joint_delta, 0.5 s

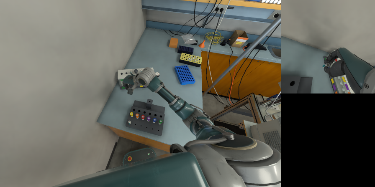R joints 24 27 -34 110 36 -72 1, 514 -30 173, 6 3 -100, 75 65 6, 6, tips 15 37 124, 23 58 125, 6 58 125, -10 42 58, -22 41 53. Torso joints 910. Base. Head -13 58. Camera 120 -19 736, 52 -11 -85, -22 -98 0

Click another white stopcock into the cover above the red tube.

R682432491199644548291494t500506498i499498499m500497499r500501499l500501499 B500500500 E500500
